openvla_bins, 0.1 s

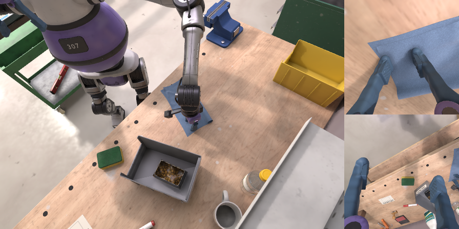R -433 -251 593, 11 45 88, 99 -11 -7, 100. L 78 35 838, 11 46 88, -41 -79 46, 33. Camera 783, -11 -45 -89

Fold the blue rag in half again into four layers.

128 128 128 128 128 128 255 128 129 128 128 129 128 73
